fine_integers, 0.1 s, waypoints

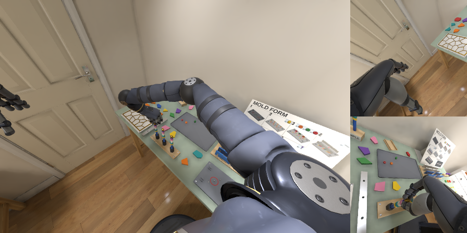R 592 -184 162, 0 0 -100, -39 -92 0, 7, tips 18 35 125, 24 55 125, 6 60 126, -10 42 57, -22 41 51. L 549 217 439, 0 0 -100, -100 0 0, 96, tips 15 12 123, 21 -106 124, 4 -106 125, -13 -107 122, -28 -104 102. Base. Head -31 44. Camera 121 -42 662, 62 -37 -69, -51 -86 0
59152,-18380,16190,30773,-6239,-51,702,1799,3507,12503,2371,5453,12514,634,5964,12609,-992,4216,5669,-2170,4127,5147,54866,21675,43871,22216,-22196,-12,9600,1506,1198,12309,2111,-10566,12424,402,-10619,12530,-1255,-10691,12154,-2815,-10436,10222,0,0,0,-5377,7593

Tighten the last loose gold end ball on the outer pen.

59151,-18380,16164,30795,-6115,-52,1450,1797,3106,12503,2371,6017,12512,637,6413,12609,-1013,4235,5717,-2112,4102,5214,54855,21668,43922,22217,-22197,-10,9600,1506,1198,12309,2111,-10566,12424,402,-10619,12530,-1255,-10691,12154,-2815,-10436,10223,2,2,5,-5352,7604
